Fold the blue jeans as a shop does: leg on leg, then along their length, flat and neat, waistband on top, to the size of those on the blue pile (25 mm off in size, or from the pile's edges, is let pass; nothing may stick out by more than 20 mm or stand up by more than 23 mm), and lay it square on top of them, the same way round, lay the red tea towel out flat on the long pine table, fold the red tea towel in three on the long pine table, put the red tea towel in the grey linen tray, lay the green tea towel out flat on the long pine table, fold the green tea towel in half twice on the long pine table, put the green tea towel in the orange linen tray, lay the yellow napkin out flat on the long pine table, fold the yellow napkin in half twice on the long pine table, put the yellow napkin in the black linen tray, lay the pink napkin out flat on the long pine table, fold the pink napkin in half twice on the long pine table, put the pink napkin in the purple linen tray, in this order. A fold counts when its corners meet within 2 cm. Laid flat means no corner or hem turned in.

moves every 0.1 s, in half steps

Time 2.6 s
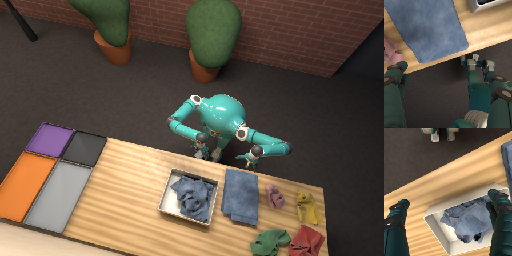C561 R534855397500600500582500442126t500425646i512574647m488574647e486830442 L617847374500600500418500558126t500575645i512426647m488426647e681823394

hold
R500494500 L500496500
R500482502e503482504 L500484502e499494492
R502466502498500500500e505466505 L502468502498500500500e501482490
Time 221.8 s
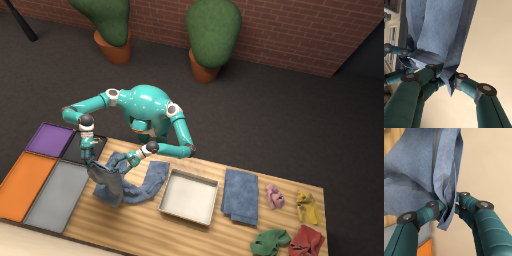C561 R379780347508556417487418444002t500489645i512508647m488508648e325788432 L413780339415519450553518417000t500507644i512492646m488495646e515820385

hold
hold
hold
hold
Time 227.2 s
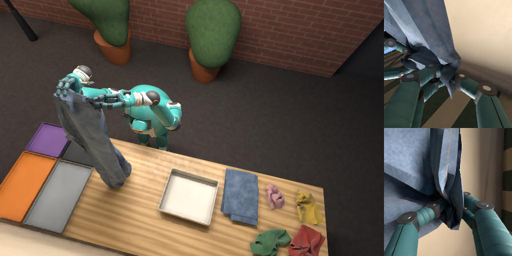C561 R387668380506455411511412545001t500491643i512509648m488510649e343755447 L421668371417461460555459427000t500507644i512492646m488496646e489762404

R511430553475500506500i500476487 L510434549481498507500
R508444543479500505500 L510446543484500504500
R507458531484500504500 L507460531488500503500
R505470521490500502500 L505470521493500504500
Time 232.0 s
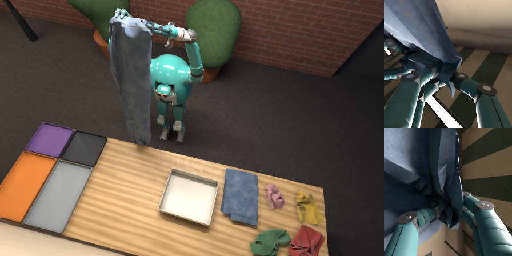C561 R430653475508441419514421559001t500491643i512510648m488510649e389751536 L464654466419453465556453432000t500507644i512492646m488496646e526753498

B496518500
B496520500
B496521501
B496522501
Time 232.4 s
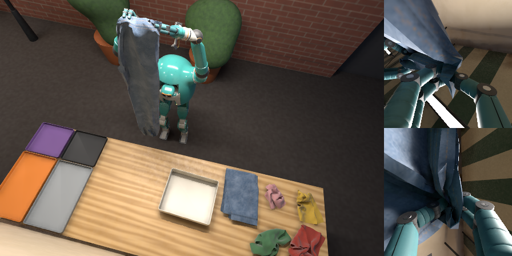C561 R439653475508441419514421559001t500491643i512510648m488510649e397751535 L472654466419453465556453432000t500507644i512492646m488496646e535753497

B495524500
B495525500
B495527500
B495528501
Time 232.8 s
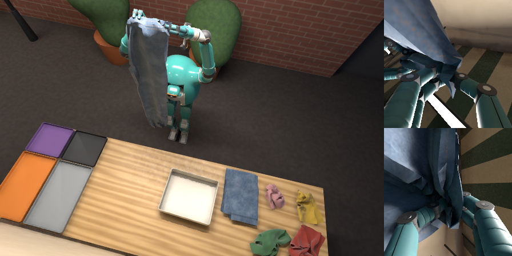C561 R450653475508441420514421559001t500491643i512510648m488510649e408751535 L484653466419453465556453432000t500507644i512492646m488496646e546753497

B495529501
B494530500
B494532500
B494533501
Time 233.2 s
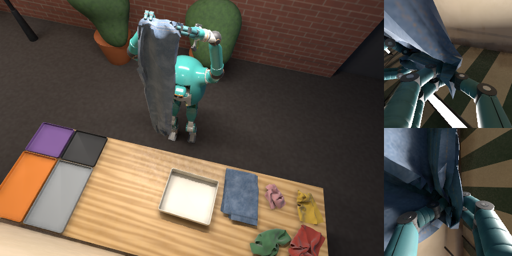C561 R463653474508441419514421559001t500491643i512510648m488510649e422751534 L497654465419453465557453433000t500507644i512492646m488496646e560753496

B493534501
B493534500
B493535500
B493536501
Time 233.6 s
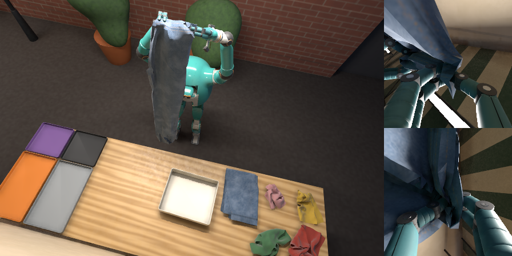C561 R479653473508441419514421559001t500491643i512510648m488510649e437751533 L513653465419453465557453433000t500507644i512492646m488496646e575753496

B493537501
B493538501
B493539500
B493539500
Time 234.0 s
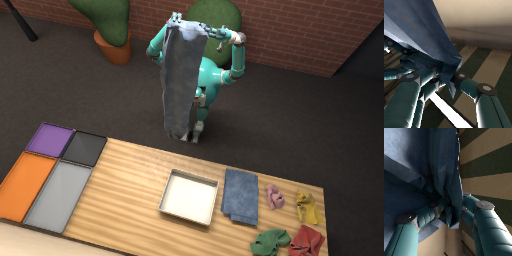C561 R496653472508441419514421559001t500491643i512510648m488510649e454751533 L530653464419453465557453433000t500507644i512492646m488496646e592753496

B492539501
B492540501
B492541501
B492541500
